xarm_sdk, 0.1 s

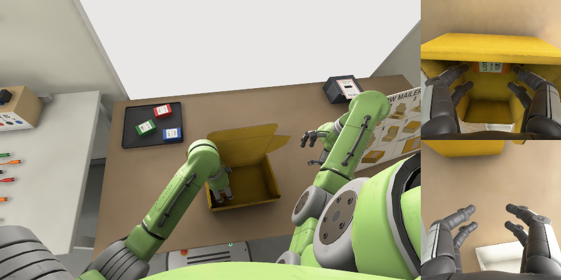R 370 -412 849, 0 17 -99, 100 1 0, 53, tips 18 -34 147, 18 35 146, -18 35 146, -18 -35 147. L 317 -87 790, 0 -26 -97, 100 4 -1, 78, tips 18 47 147, 18 -47 147, -18 -42 147, -18 41 146. Base. Camera 98 -10 1509, 49 -7 -87, -13 -99 0
right.set_servo_cartesian([370.2, -412.5, 849.0, 180.0, -9.9, 90.5])
right.set_gripper_position(358)
right.move_thumb(18.1, -34.4, 146.8)
right.move_index(18.4, 34.7, 146.3)
right.move_middle(-18.4, 34.6, 146.5)
right.move_ring(-18.4, -34.7, 146.7)
left.set_servo_cartesian([317.2, -87.1, 789.7, -179.1, 15.1, 92.4])
left.set_gripper_position(523)
left.move_thumb(18.0, 46.6, 146.8)
left.move_index(18.4, -47.0, 147.1)
left.move_middle(-18.4, -42.0, 146.6)
left.move_ring(-18.4, 41.2, 146.5)
base.move(0.0, 0.0, 0.0)

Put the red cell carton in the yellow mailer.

right.set_gripper_position(356)
right.move_thumb(18.1, -34.9, 146.7)
right.move_index(18.4, 35.1, 146.3)
right.move_middle(-18.4, 34.6, 146.4)
right.move_ring(-18.4, -35.1, 146.7)
left.set_servo_cartesian([315.7, -85.4, 811.3, -179.0, 15.0, 92.4])
left.set_gripper_position(580)
left.move_thumb(18.0, 50.8, 146.8)
left.move_index(18.4, -50.9, 147.1)
left.move_middle(-18.4, -50.2, 146.6)
left.move_ring(-18.4, 50.5, 146.5)
base.move(-0.2, -0.1, 0.0)
